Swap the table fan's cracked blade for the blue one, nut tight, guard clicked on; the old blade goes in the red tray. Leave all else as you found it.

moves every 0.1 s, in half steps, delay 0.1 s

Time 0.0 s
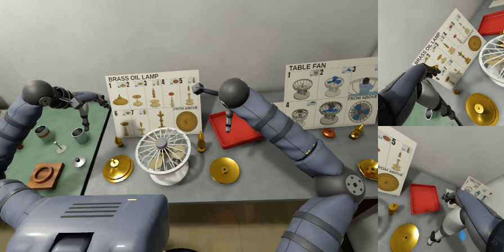C549 R528635375500600500538500592096t515488623i521606624m504606625r487607622l472604602e575618303 L406635384500600500462500408096t515512623i521394624m504394625r487393622l472396602e342630321

hold
R500496500 L500496500
R500484500e500484500 L500484500e500484500
R500470500e500470500 L500470500e500474502
R500458498e500460500 L500458498e500456498
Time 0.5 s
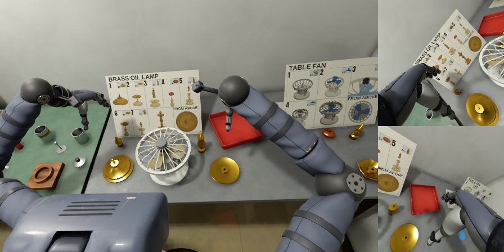C549 R528633375500600500538500592096t515488623i521606624m504606625r487607622l472604602e575617303 L406633384500600500462500408096t515512623i521394624m504394625r487393622l472396602e342628321

R500452498e498456500 L502452498e496440492
R502452500e498456500 L502452500e498440492
R500460500e500462500 L500460500e500460500
R500464500e500464500 L500464500e500468502
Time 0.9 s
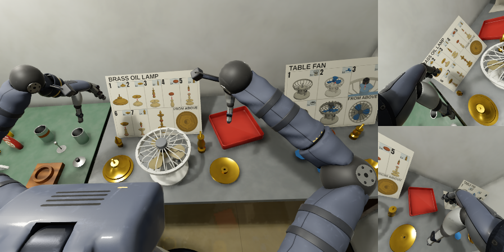C549 R528622375500600500538500592096t515488623i521606624m504606625r487607622l472604602e575605303 L406622384500600500462500408096t515512623i521394624m504394625r487393622l472396602e342614320

R500464500e500462500 L500462500e500464500
R500462500e500462500 L500462500e500462500
R500460498e500462500 L500460500e500462500
R500462498e500462500 L500462500e500462500
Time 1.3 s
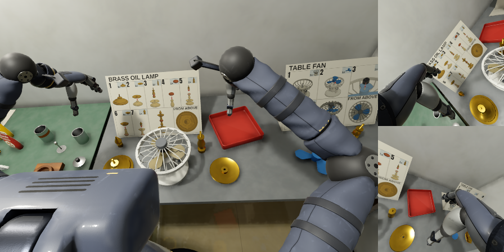C549 R528613375500600500538500592096t515488623i521606624m504606625r487607622l472604602e575597303 L406613384500600500462500408096t515512623i521394624m504394625r487393622l472396602e342606320

R500466500e500464500 L500466500e500466500
R500466500e500466500 L500466500e500468500
R500472500e502468500 L500470500e502478506
R500484500e504478500 L500484498e504498510
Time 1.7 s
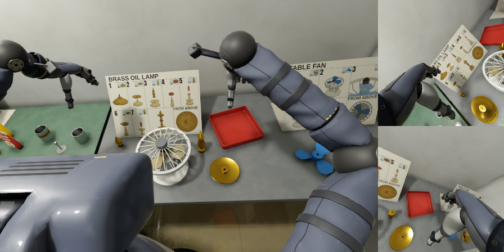C549 R528606375500600500538500592096t515488623i521606624m504606625r487607622l472604602e575589303 L406606384500600500462500408096t515512623i521394624m504394625r487393622l472396602e342599320

Le502506504
hold
hold
L500496500
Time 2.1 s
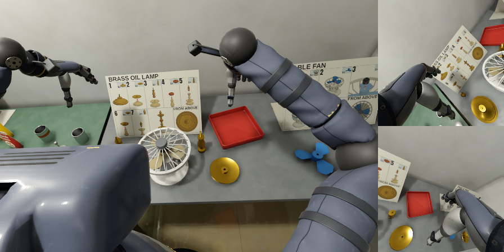C549 R528606375500600500538500592096t515488623i521606624m504606625r487607622l472604602e575589303 L406606384500600500462500408096t515512623i521394624m504394625r487393622l472396602e342600321

hold
hold
Li501500500r500511501l500502501
Li502500500m501500500r500542494l502524507
Li502500500m502500500r502563467l506554496
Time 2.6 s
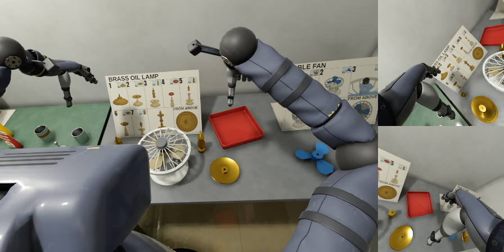C549 R528605375500600500538500592096t515488623i521606624m504606625r487607622l472604602e575588303 L406606384500600500462500408096t515512623i522395624m504394625r487402622l472398604e342600321

Lr503549448l507560468
Ll504536455
Ll501509466
Ll500499485
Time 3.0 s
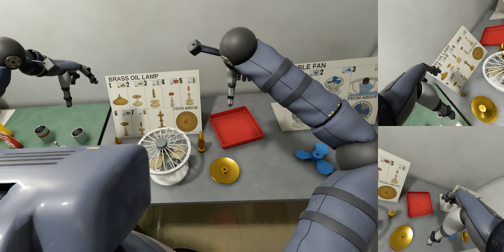C549 R528605375500600500538500592096t515488623i521606624m504606625r487607622l472604602e575588303 L406606384500600500462500408096t515512623i523394624m506394625r490461574l479462576e342600321

Lr500499495l501500495
Ll501500497
Ri501500500r500489501l500498501 Lr500500498
Ri502500500m501500500r500458494l502476507 Lr500500499
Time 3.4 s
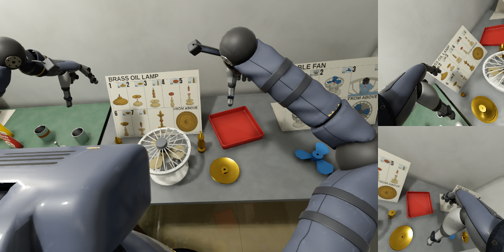C549 R528605375500600500538500592096t515488623i521606624m504606625r487606622l472604602e575588303 L406606384500600500462500408096t515512623i523394624m506394625r490460566l479462560e342600321

Ri502500500m502500500r502437467l506446496
Rr503452448l507440467
Rl505464455
Rr501497481l501491466
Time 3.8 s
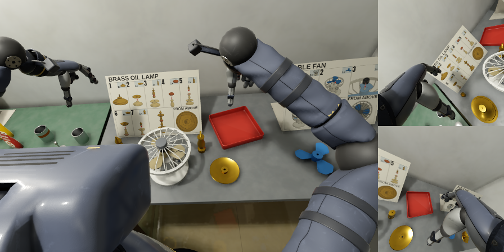C549 R528605375500600500538500592096t515488623i523605624m506606625r490540579l478540584e575588303 L406606384500600500462500408096t515512623i523394624m506394625r490460566l479461559e342600321

Rr500500496l500501485
Rr500500498l500501496 Lt500499500i500501500m500501500
Rr500501496l500501498 L508504498500502500500
Rr500500498 L518512494500508500500i500502501
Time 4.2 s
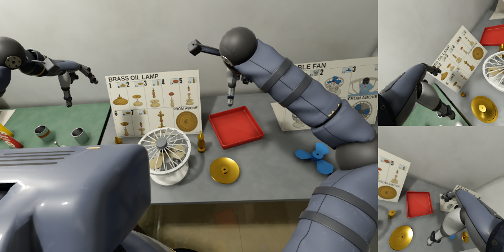C549 R528605375500600500538500592096t515488623i523606624m506606625r490540570l479539561e575588303 L406606384500600500462500408096t515512623i523395624m506394625r490460566l479461559e342600321

Rr500500498 L536522488500514500500t500497501m500503500
L556536484500522500500t500497501i501503501m500501500
L570544479500528500500t500495501i501504500m500505500e498444486
L578550475500530500500t500493501i500501500m500502500e504418486
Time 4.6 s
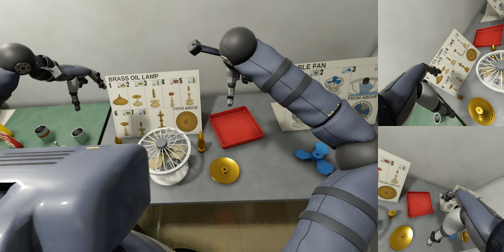C549 R528605375500600500538500592096t515488623i523606624m506606625r490540567l478539560e575588303 L416612381500600500450500414096t515509624i524398626m506396625r490460566l479461559e342593319

L582550475500532498500t500484502i499505501m500507500r500499498l500499498e514416498
L584552477500532498500t500498500i500503500m500501500r500499500l500499500e526426516
L584552477500532498500t500493501i500506501m500505501r500500499
L584552477500534498500t500502499i500501499m500504500r500500501
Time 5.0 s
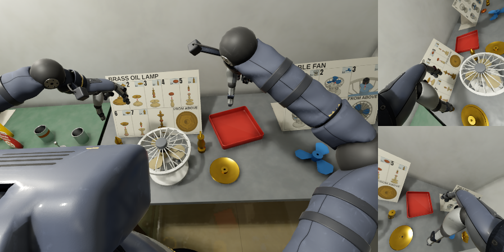C549 R528605375500600500538500592096t515488623i523606624m506606625r490540566l478539560e575588303 L433623376499600500431499428081t515499625i523403626m506401625r490459565l479461559e347574321

L584552475500534498500t500500499i500503499
L582552473502532498500t500501499i500503500m501504500
L580548475502530498500t500498500i500505500m501505500
L576544477500530496500t500496500i500505500m500505500
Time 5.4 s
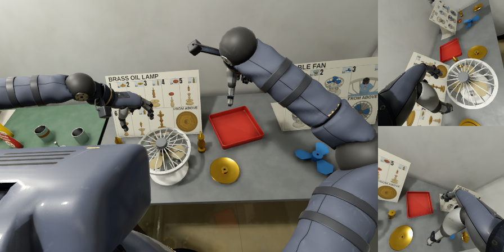C549 R528605375500600500538500592096t515488623i523606624m506606625r490540566l478539560e575588303 L451635370499600500415499447076t515498625i523407626m506407626r490459566l479460559e361562333

L560536482500524496500m500505500
L540526490500516498500t500497500i500503500m500504500
L522514494500508498500t500496500i500503500
Lt500488500i500507500m500506499r500500497l500500498
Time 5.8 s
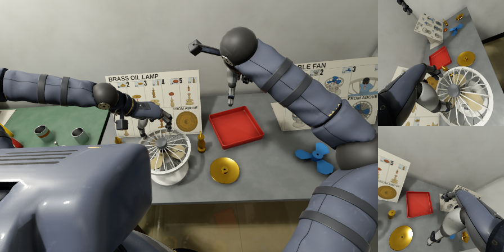C549 R528605375500600500538500592096t515488623i523606624m506606625r490540566l478539560e575588303 L463642367499600500408499461066t515494625i523413625m506413625r490459566l479460559e370560340

Lt500498500i500501500m500502500r500501500l500501500
Lt500503500m500499500r500500501
hold
L500504500l500500501
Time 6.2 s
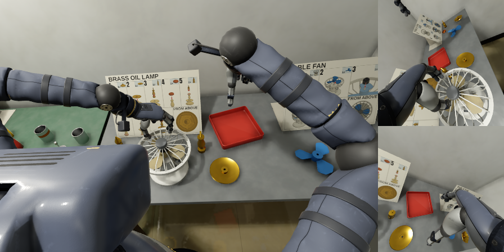C549 R528605375500600500538500592096t515488623i523606624m506606625r490540566l478539560e575588303 L463642367500600500408500462061t515491625i523415625m507415625r490460566l479461559e370560340

L498514498
L498526498
L498538498
L498542498
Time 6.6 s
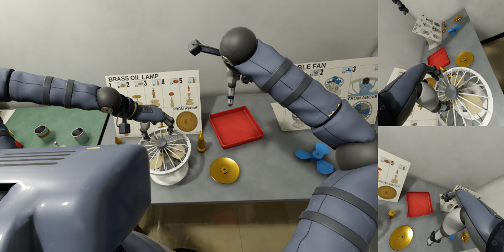C549 R528605375500600500538500592096t515488623i523606624m506606625r490540566l478539560e575588303 L463646367500600500408500462063t515492625i523414625m507414625r490460566l478461560e372561342

L500540498i500501500m500501500
L500532500t500492500i500509500m500509500
L498522500t500489500i500512500m500512500
L498512500t500490500i500512500m500512500
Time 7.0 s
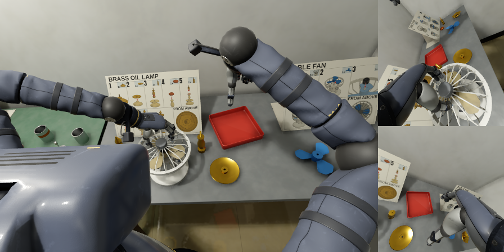C549 R528605375500600500538500592096t515488623i523606624m506606625r490540566l478539560e575588303 L463654366500600500408500462054t515488625i523420626m507420625r490460566l478461560e373564345

Lt500490500i500512500m500512500
Lt500490500i500512500m500512500
Lt500489500i500499500m500499500
Lt500492498i499505498m500504498l500500499
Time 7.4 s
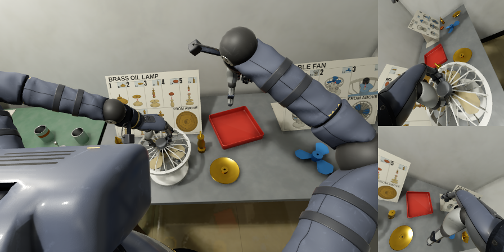C549 R528605375500600500538500592096t515488623i523606624m506606625r490540566l478539560e575588303 L463655367501600500408500462035t515480625i524429626m507430626r490460566l478461560e373564345

Lt502479494i498512497m499510496r500500497l501499498
Lt503470489i498520494m499518493l501500497
L502498500t503469489i498521494m499519493r500500497l501499497
L500494500t503467488i498522494m499519493r500500497
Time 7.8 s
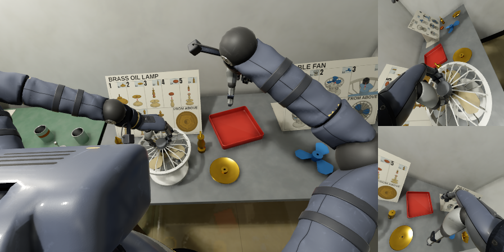C549 R528605375500600500538500592096t515488623i523606624m506606625r490540566l478539560e575588303 L463655366500600500408500461032t515477624i524430626m506430625r490460564l479461557e373564345

L500488500t503466488i497521494l500500498
L500482498r500500497l500500498
L500470498i497520494l500500498
L500462498r500500497l500499498
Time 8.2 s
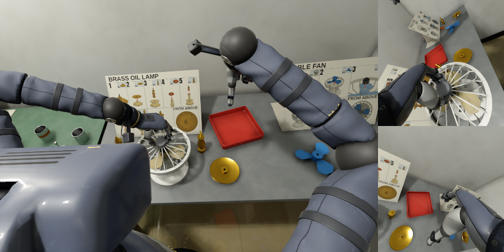C549 R528605375500600500538500592096t515488623i523606624m506606625r490540566l478539560e575588303 L463653367500600500408500461032t515478625i524431626m505432625r491460561l479460555e373563344

L502452500
L500446500r499499498l500499498
L500452500
L500464500
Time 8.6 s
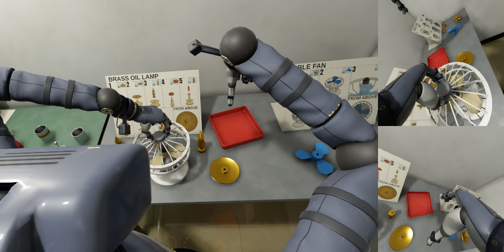C549 R528605375500600500538500592096t515488623i523606624m506606625r490540566l478539560e575588303 L463642366500600500408500462032t515478625i524431626m505432625r490459558l479459552e370559339

L500480500r500499499l500499499
hold
hold
Lr500499499
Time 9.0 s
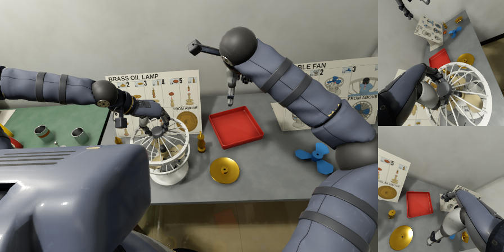C549 R528605375500600500538500592096t515488623i523606624m506606625r490540566l478539560e575588303 L463638366500600500408500462032t515478625i524431626m505432625r490458556l478458551e369559338

B500500505
B500500519
B500500537
L496500500 B500500552
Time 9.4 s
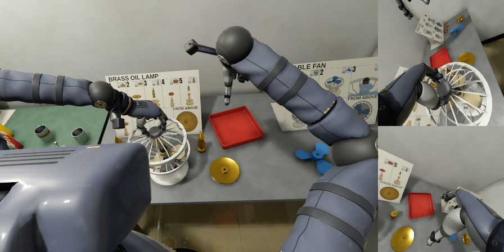C549 R521605378500600500533500594096t515488623i523606624m506606625r490540566l478539560e572588309 L457638366500600500410500456032t515478625i524431626m505432625r490457556l478458551e364559333

R492498502 L494500500 B500500560
B500500563
B500500560
B500500551
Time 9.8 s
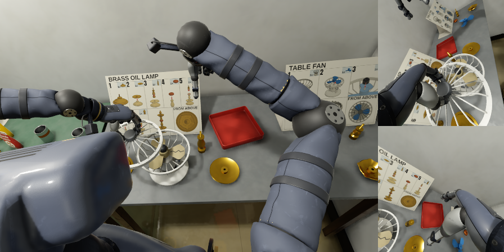C549 R494605387500600500515500599096t515488623i523606624m506606625r490540566l478539560e558588329 L434639363500600500420500440032t515478625i524431626m505432625r490457556l478458551e350559313

B500500537
R504500499 B500500519
hold
R506500500 L506498502
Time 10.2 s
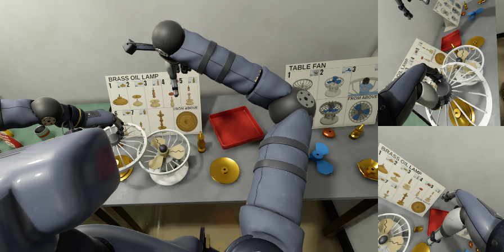C549 R484605389500600500508500600096t515488623i523606624m506606625r490540566l478539560e552588335 L425638361501600500424500435032t515478625i524431626m505432625r490457556l478458551e345559305

hold
hold
hold
L499500497
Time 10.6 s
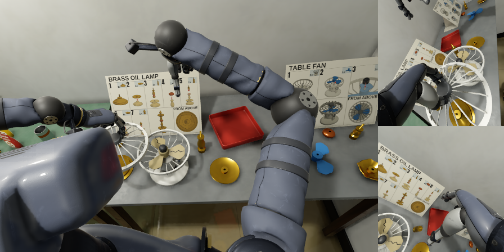C549 R485605389500600500508500600096t515488623i523606624m506606625r490540566l478539560e552588335 L426638361500600500424500435032t515478625i524431626m505432625r490457556l478458551e346559305

hold
hold
hold
L498498499
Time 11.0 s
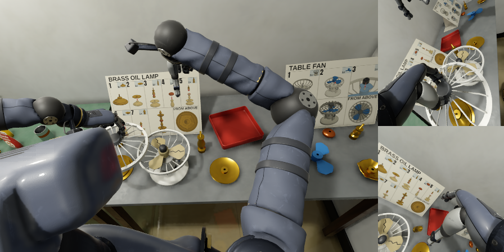C549 R485605389500600500508500600096t515488623i523606624m506606625r490540566l478539560e552588335 L426638361500600500424500435032t515478625i524431626m505432625r490457556l478458551e346559305

L485496502500494500500
R498500499500502500500 L470492503500486500500
R497504495500512500500 L446486506500474500500
R492508491500526500500e487482502 L424484509500464500500
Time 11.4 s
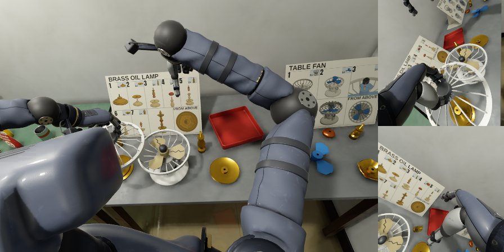C549 R485606389500600500512500599096t515488623i523606624m506606625r490540566l478539560e552588335 L420637362500600500432500427032t515478625i524431626m505432625r490457556l478458551e342560300

R484516484500546500500e475452500 L410484512500458500500
R479524481500566500500e456428499 L404488512500454500500
R478530478500578500500e437422499 L400490512499452502500
R478532478500584500500e421428498 L402492513499452502500
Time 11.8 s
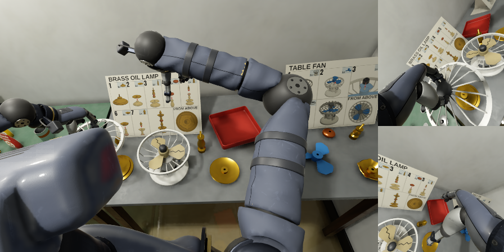C549 R482610385500600500548500588096t515488623i523606624m506606625r490540566l478539560e546579335 L402634364501600500456501410032t515478625i524431626m505432625r490457556l478458551e335565289

R479532479500586500500e411436495 L406492512499454502500
R480532477498586499500e406444491 L415494509499460502500
R478530476500586500500e404458491 L436494505499470502500t502465487m501517493
R478530476501586498500e418496501 L457496503499480502500
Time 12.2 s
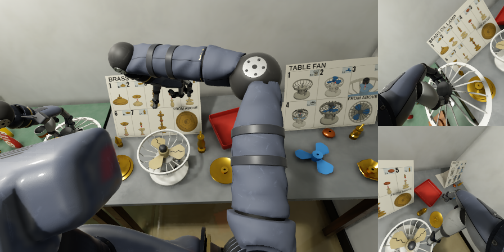C549 R476618380500600500595500533096t515488623i523606624m506606625r490540566l478539560e523563334 L381633366501600500488500401032t515478625i524431626m506432625r490457556l478458551e330573278

R478532476500586500500e426516508 L479496502499490502500
R479534479499586502500t500501500e432512502
R479534479500584500500e438510497
R478534476500584500500t500504501i500494501m500496500e449516501
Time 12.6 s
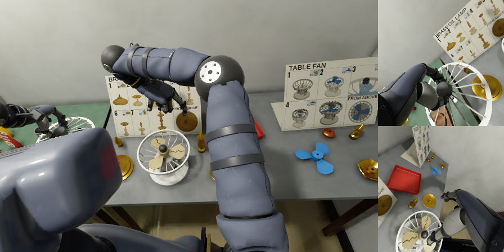C549 R472626375500600500595500468096t515489623i523606624m506606625r490540566l478539560e508566334 L379632367501600500492500400032t513479624i524432626m507431625r490457556l478458551e330573277

R478544476499586502500t500505501m500495500e472532510 Lt506465488
R480556477499586502500t500509501i500492501m500492500e501556523
R483566480499584502500t500513500i500489500m500488500e530576532
R487572481499584502500t500512500i500488500m500488500e547590536
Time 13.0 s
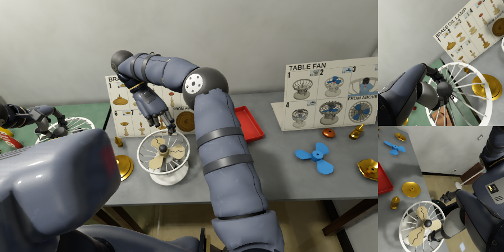C549 R466637370500600501556500417081t515499624i523594626m506596625r490540566l478539560e506577338 L378632367501600500492500400032t514479625i524432626m507432625r490457556l478458551e330573277

R486572483500580500500t500512500i501489500m500488500e554594528
R486566483500574500500t500514500i501489500m500488500e557588518
R489548488499556502500t500506500i500490500m500488500e544568512
R495530494499536502500t500504500i500495500m500495500e532538504
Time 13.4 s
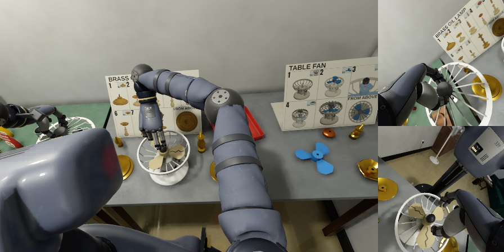C549 R464650367501600500509500400053t515514624i524581626m506582625r490540566l478539560e515592342 L379633367501600500492500400032t514479625i524432626m507432625r490457556l478458551e330573277

R499514497500518500500t500503500i500497500m500496500 Lt506465487
hold
Rt500504499i500496499m500496499r500500499l501500499 L500500500
Rt500501500i500499500m501500500l501500500
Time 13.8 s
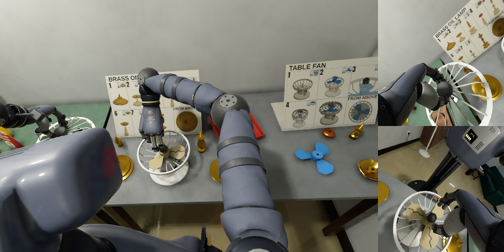C549 R463653366501600500497500400043t515517624i524576625m506576625r490540566l479539560e519597343 L378632367501600500492500400032t515479624i524432626m507432625r490457556l478458551e330573277

R501500498
R501506498
R500516500i500501500
R500528500
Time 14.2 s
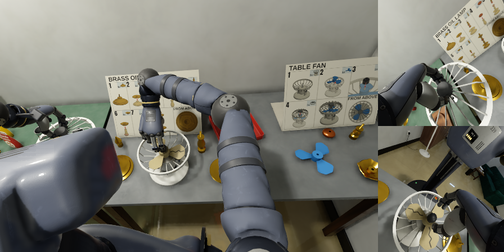C549 R463655366500600500497500400044t515517624i524576626m507577625r490540566l479539560e519598343 L379632367501600500492500400032t515479624i524432626m507432625r490457556l478458551e330573277

R499534497
R499534497
R499532497t500504500i500495500m500496500
R500524500t500512500i500488500m500488500
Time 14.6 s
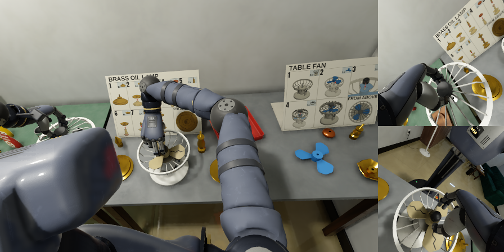C549 R463662366500600500497500400042t515518624i524575626m507576625r490540566l479539560e518602343 L379633367501600500492500400032t515479624i524432626m507432625r490457556l478458551e330573277

R500514500t500512500i500488500m500488500 Lt506465488i496520494
R500506500t500511500i500488500m500488500
Rt500498500i500494500m500494500
Rt500502499i499498499m499499499
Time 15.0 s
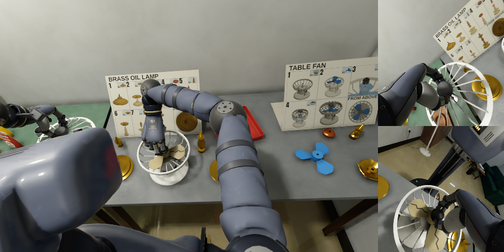C549 R463664366500600500497500400022t515526625i525563626m507563626r490540566l479539560e518603343 L379632367501600500492500400032t517479624i523431626m507432625r490457556l478458551e330573277

Rt501509497i499497498m499498498r500500499l500500499
Rt501516496i499496498m499496498r500500497l500500497
R500500500500494500500t501517496i499494498m500494498 Lt502464487i498520493m499515494
R501498498500480500500t500510498i499496499m500496499r500500497l501500497e490508497
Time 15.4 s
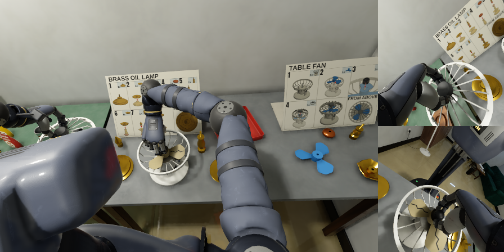C549 R463664366500600500499500400020t515528624i524563625m506563625r490540563l479539557e518603343 L379633367501600500492500400032t518479624i523431626m507432625r490457556l478458551e330573277

R501500498500446500500i499495499r500500497
R501500498500412500500t500511497m500496498r500500497l501500498
R499500497500396500500t501513497m500495498r500500497l500500498
R501500498500392500500t501514496i499494498r500500497l500500498
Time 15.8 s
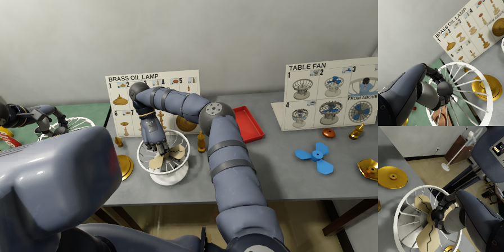C549 R463664366500600500553500415020t516527624i524563625m506563625r491540560l479540554e509602342 L378633367501600500492500400032t517479624i524431626m507432625r490457556l478458551e330573277

R501500498500392500500t500515496m500495498l500500498e484488499
R501500498501400498500i499493498r500501498l500501498
R501500498501436498500
Rr499501499l500501499
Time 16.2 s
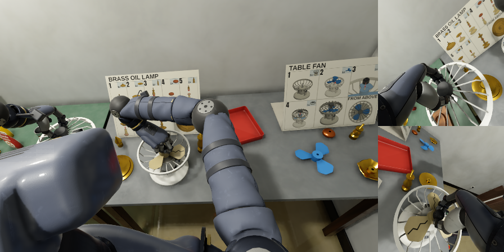C549 R463664366500600500594500467020t516528624i524563625m506563625r491540557l479540552e507599342 L379633367501600500492500400032t517479624i524431626m507432625r490457556l478458551e330573277

hold
Rt499514496r500502499l500501499 Lt502465488m499516494
R501500498500498500500
R501500498500484500500e510512501
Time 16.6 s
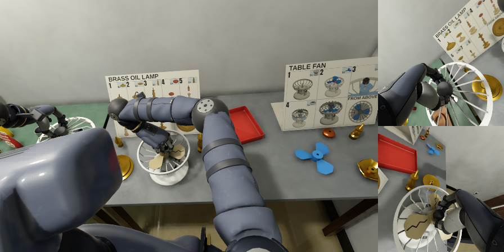C549 R463664366500600500595500469020t516528624i524563625m506563625r490542556l478542551e507598342 L378633367501600500492500400032t516479624i524431626m506432625r490457556l478458551e330573277

R503500499500466500500
R503500499499438502500e524504503
R501500498500414500500e537500503
R501500498500402500500e547506504
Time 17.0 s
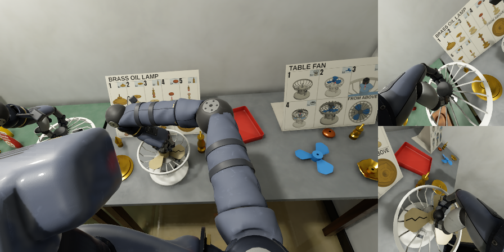C549 R463664366500600500599500513020t515528624i524563625m506563625r490542556l478542551e512599342 L378633367501600500492500400032t516479624i524431626m506432626r490457556l478458551e330573277

R501500498500400500500
R501500498500400500500
R501500498500400500500
R503500499500400500500
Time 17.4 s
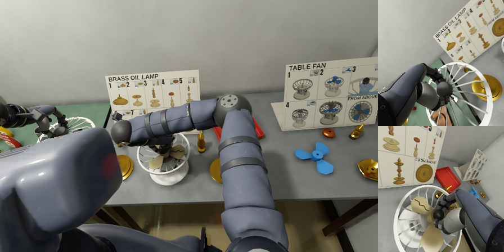C549 R463664366500600500571500571020t515528624i524563625m506563625r490542556l478542551e520597343 L379633367501600500492500400032t516479624i524431626m506432626r490457556l478458551e330573277

R503500499500400500500e581480488
R503500499500400500500
R503500499499400502500
R503500499499400502500
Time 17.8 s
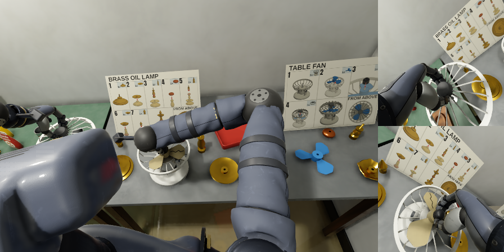C549 R463664366500600500494500600020t515528624i524563625m506564625r490542556l478542551e542591339 L379632367501600500492500400032t515479624i524431626m506432626r490457556l478458551e330573277

R503500499500402500500
R503500499500408500500
R503502499499414502500
R503500499499438502500e519476487
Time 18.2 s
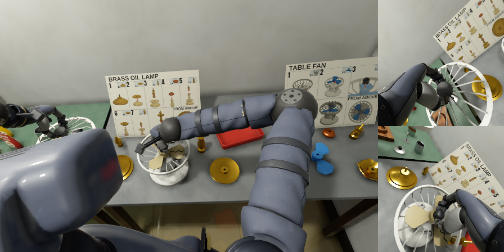C549 R463664366501600500437501577020t514529624i524563625m506564625r490542556l478542551e552589335 L379632367501600500492500400032t515479624i524431626m506432626r490457556l478458551e330573277

R502500501499472502500
hold
hold
hold
